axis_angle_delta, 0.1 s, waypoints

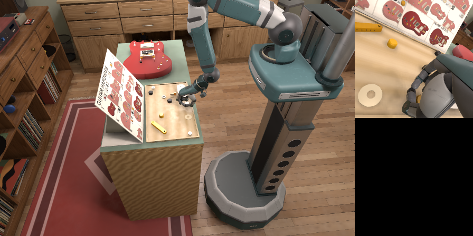R 417 -93 884, 5 9 -99, 90 -43 0, 2, tips 18 33 107, 18 58 108, 6 44 65. Base. Camera 498 804 1728, -3 -69 -72, -100 6 -2

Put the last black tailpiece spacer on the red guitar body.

position: 4.0 -10.4 2.4; rotation: 0.03 -0.01 -1.00 11.4; gripper: 0.0; thumb: 0.0 0.2 -0.1; index: 0.1 -0.3 -0.2; middle: 0.0 0.0 0.0
base: 0.0 0.0 0.0
